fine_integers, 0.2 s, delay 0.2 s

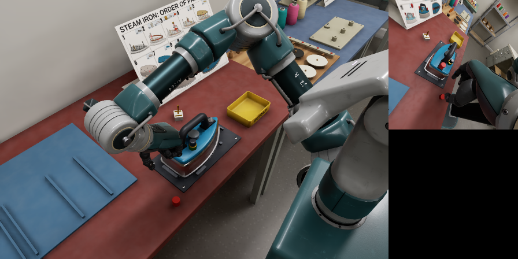R 417 -4 157, 0 1 -100, -15 -99 -1, 26, tips 15 18 124, 16 75 126, 7 43 74, -10 41 66, -21 39 59. Base. Camera 113 308 707, 38 -57 -72, -83 -56 0
41686,-378,15712,-31272,2382,43,2596,1512,1825,12423,1551,7540,12563,655,4303,7415,-973,4063,6580,-2145,3920,5947,0,0,0

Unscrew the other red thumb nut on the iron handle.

42291,-1444,16484,-30575,7075,4,2575,1441,1843,12426,1552,7541,12561,656,4304,7426,-973,4065,6593,-2095,3932,5889,-11,-4,0
